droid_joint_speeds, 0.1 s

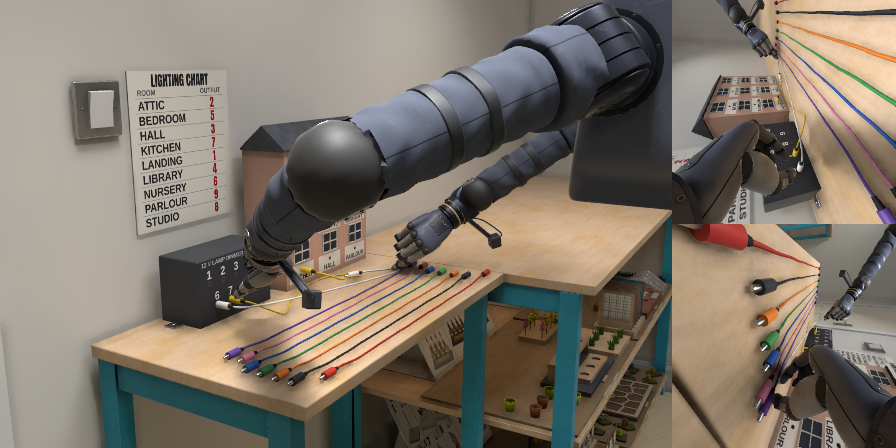R joints 63 57 -101 87 -16 17 15, 575 -225 794, 75 15 -64, -22 97 -3, 7, tips 15 31 125, 15 62 125, 6 43 75, -10 40 66, -22 39 60. L joints 55 62 -84 100 -103 6 112, 588 236 854, 77 2 -64, -8 99 -7, 4, tips 15 -33 124, 16 -61 125, 7 -44 74, -10 -41 66, -21 -39 59. Torso joints 703. Base. Camera -183 1057 1199, 57 -79 -21, -81 -58 -1

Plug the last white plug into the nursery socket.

[0.07, -0.10, -0.06, -0.01, -0.02, -0.07, 0.07, 0.97, 0.005, 0.035, -0.010, 0.006, -0.016, -0.003, 0.000, 0.000, 0.000, 0.000, 0.000, 0.000, 0.000, 0.000, 0.000, 0.02, 0.00, -0.02, -0.01, 0.04, -0.01, -0.03, 0.95, 0.000, 0.000, 0.000, 0.000, 0.000, 0.000, 0.000, 0.000, 0.000, 0.000, 0.000, 0.000, 0.000, 0.000, 0.000, 0.000, 0.000, 0.000, 0.00]
